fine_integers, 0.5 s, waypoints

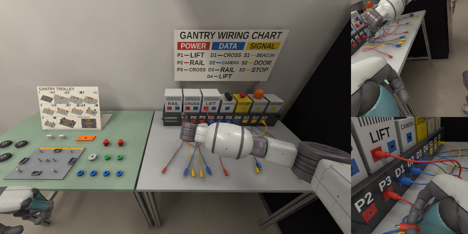R 801 -138 37, 60 16 -78, 24 -97 -1, 0, tips 23 43 133, 28 69 136, 9 56 78. L 296 413 143, -22 -13 -97, -50 86 0, 11, tips 24 -36 133, 26 -81 135, 8 -54 93. Base. Head 0 37. Camera 204 0 605, 80 0 -60, 0 -100 0
80146,-13776,3683,-28626,-3431,-9922,0,2346,4291,13336,2832,6917,13613,900,5609,7841,29580,41292,14292,7510,-27882,976,1147,2415,-3567,13332,2605,-8088,13507,845,-5421,9343,0,0,0,-1,6471

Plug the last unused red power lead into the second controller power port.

83740,-12951,4316,-30466,814,-7954,43,2649,6128,12387,3102,5157,12462,903,5536,7895,29556,41295,14256,7514,-27884,997,1136,2407,-3585,13331,2574,-8045,13531,844,-5427,9376,-14,-15,0,-29,6471
